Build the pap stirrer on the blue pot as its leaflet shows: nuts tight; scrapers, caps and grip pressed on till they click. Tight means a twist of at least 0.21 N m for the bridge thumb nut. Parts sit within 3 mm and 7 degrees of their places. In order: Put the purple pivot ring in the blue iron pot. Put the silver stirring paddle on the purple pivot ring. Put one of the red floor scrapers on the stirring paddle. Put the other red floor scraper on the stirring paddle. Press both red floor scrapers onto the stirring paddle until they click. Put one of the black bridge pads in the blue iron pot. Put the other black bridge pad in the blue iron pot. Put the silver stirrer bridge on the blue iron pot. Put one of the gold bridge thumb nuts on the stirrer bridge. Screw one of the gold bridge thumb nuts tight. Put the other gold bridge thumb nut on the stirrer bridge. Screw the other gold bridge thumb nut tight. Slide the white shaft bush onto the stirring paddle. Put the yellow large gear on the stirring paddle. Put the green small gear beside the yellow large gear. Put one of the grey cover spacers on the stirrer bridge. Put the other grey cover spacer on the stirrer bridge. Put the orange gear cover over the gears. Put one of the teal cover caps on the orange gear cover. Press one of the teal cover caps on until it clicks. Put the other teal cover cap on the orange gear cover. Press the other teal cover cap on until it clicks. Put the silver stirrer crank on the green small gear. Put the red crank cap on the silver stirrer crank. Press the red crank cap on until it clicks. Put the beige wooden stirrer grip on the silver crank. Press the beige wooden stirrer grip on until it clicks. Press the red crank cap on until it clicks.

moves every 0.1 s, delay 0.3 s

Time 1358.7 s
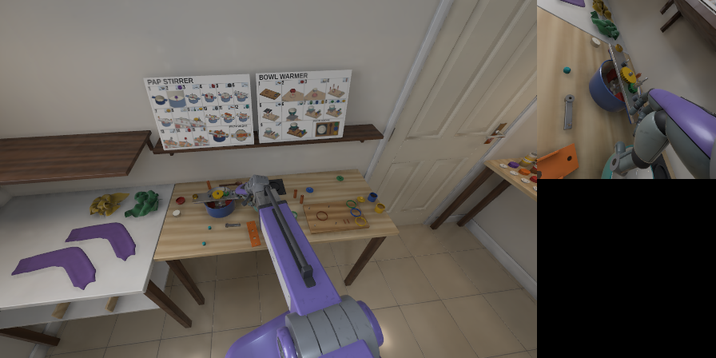C543 R470693416509599509424501565031t516514609i515582609m507536586r492532578l482532570e497638373

R508498509502519498500
R509500507502520497500
R510501505501520497500
R511501502501520497500
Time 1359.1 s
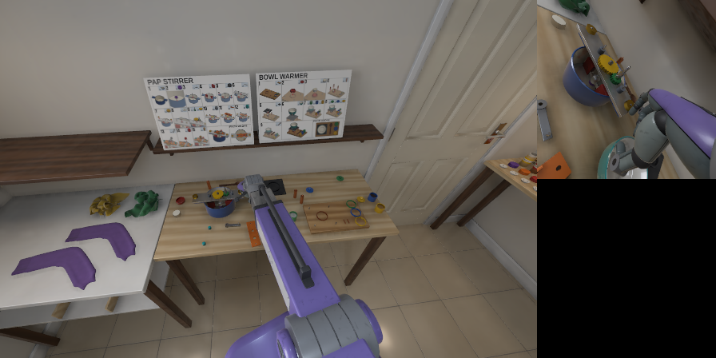C543 R473691421513599508445500584031t516514609i515582609m507536586r492532578l482532570e492637372

R511501500501520497500
R511502499501520497500
R511503497500520497500
R512504495500520497500
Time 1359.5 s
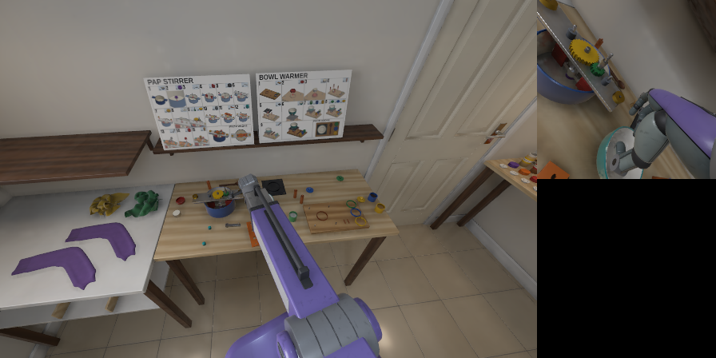C543 R477692423518598505472500596031t516514609i515582609m507536586r492532578l482532570e488637372

R511504493500519497500
R510504492500519496500
R509504490499520497500
R509504488499520497500
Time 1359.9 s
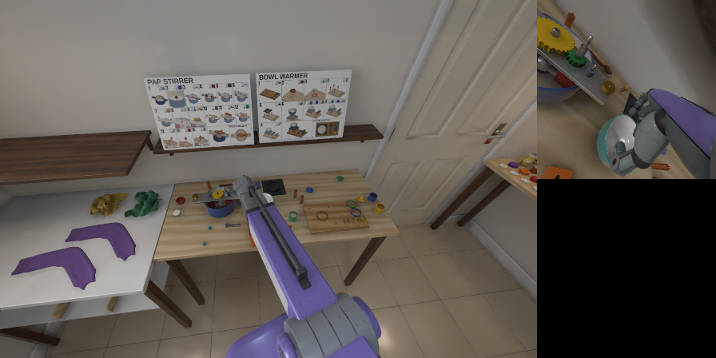C543 R481693422522598500500500600031t516514609i515582609m507536586r492532578l482532570e484639372

R508504486499520497500
R507504485498520497500
R506503484498520497500
R504503482498520497500
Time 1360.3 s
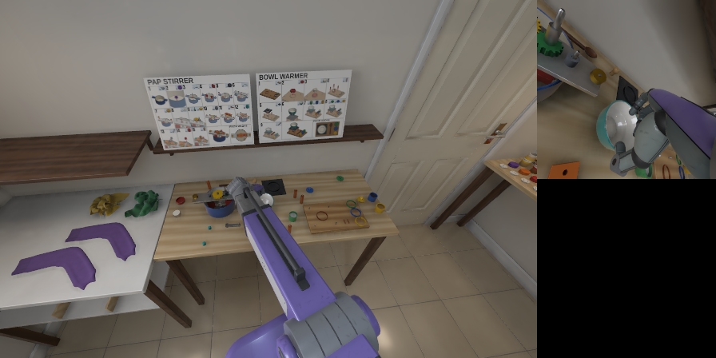C543 R485695418524597493528500596031t516514609i515582609m507536586r492532578l482532570e479641372

R503504480498519498500
R502504479498520498500
R501503478498520498500
R498503478497520498500
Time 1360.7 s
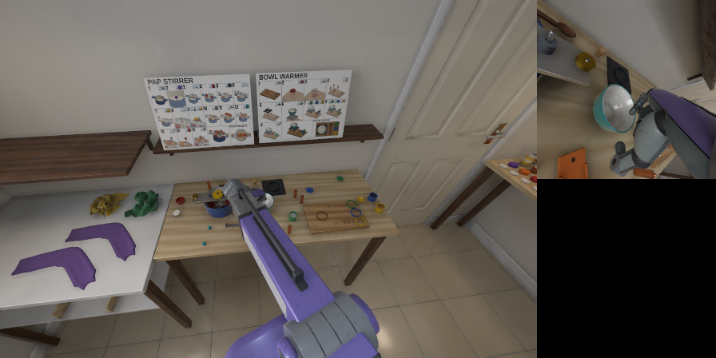C543 R487696411524596484554500584031t516514609i515582609m507536586r492532578l482532570e474642372

R496503476497520498500
R495504475497520498500
R494504475497519499500
R492504475496519499500
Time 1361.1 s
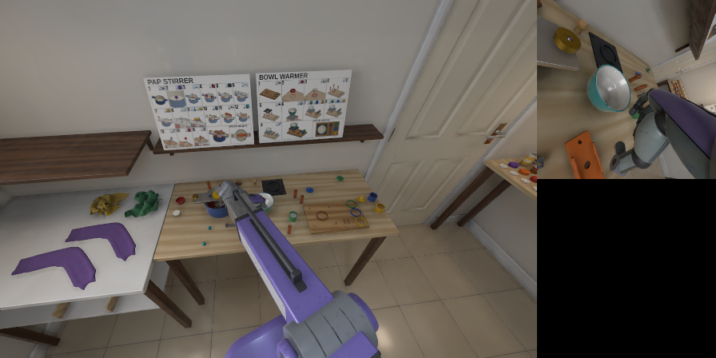C543 R487698402521595476576500565031t516514609i515582609m507536586r492532578l482532570e470644372

R493503478497517499500
R495502484497513499500
R497501490498508500500
R499500495
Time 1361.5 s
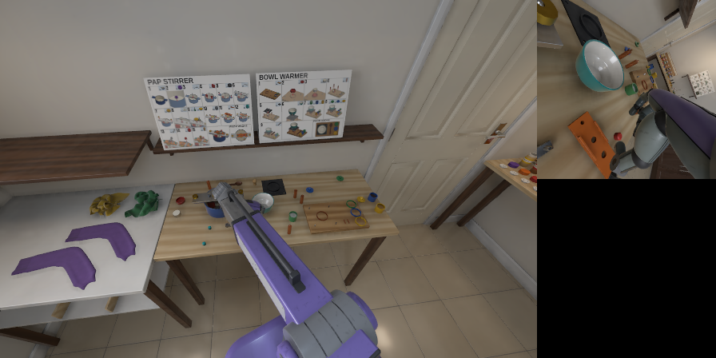C543 R483700391515594468591500541031t516514609i515582609m507536586r492532578l482532570e465646372

hold
hold
hold
R501508500
